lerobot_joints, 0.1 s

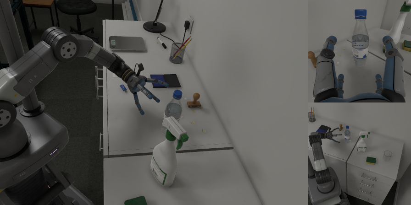R joints -84 55 77 -81 77 -94, 291 458 124, 97 -4 -26, -21 -70 -68, 126, tips 0 -72 123, 73 0 123, 0 73 123, -73 0 123. Torso joints 201. Camera 635 -148 723, -37 65 -66, 81 58 12
{"j1.pos": -83.9, "j2.pos": 55.2, "j3.pos": 77.1, "j4.pos": -81.4, "j5.pos": 77.4, "j6.pos": -94.1, "grip.pos": 100, "thumb_x.pos": 0.0, "thumb_y.pos": -72.4, "thumb_z.pos": 123.2, "index_x.pos": 72.6, "index_y.pos": 0.0, "index_z.pos": 123.1, "middle_x.pos": 0.0, "middle_y.pos": 73.2, "middle_z.pos": 123.2, "ring_x.pos": -72.9, "ring_y.pos": 0.0, "ring_z.pos": 123.3, "t1.pos": 201.0}

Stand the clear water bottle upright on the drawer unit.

{"j1.pos": -82.3, "j2.pos": 55.6, "j3.pos": 77.1, "j4.pos": -82.5, "j5.pos": 76.2, "j6.pos": -93.9, "grip.pos": 100, "thumb_x.pos": 0.0, "thumb_y.pos": -72.4, "thumb_z.pos": 123.2, "index_x.pos": 72.8, "index_y.pos": 0.0, "index_z.pos": 123.5, "middle_x.pos": 0.0, "middle_y.pos": 72.8, "middle_z.pos": 123.3, "ring_x.pos": -72.8, "ring_y.pos": 0.0, "ring_z.pos": 123.3, "t1.pos": 201.0}
